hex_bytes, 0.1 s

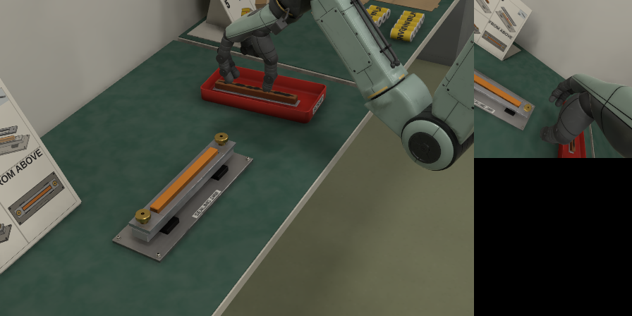R -1 686 1152, 0 100 0, -84 0 55, 62, tips 19 16 149, 31 96 150, 8 96 150, -13 48 79. Camera 1737, -2 61 79, 100 4 0

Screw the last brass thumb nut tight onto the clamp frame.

80080080080080080051B7FF7CF80080082E80080082C800800800800
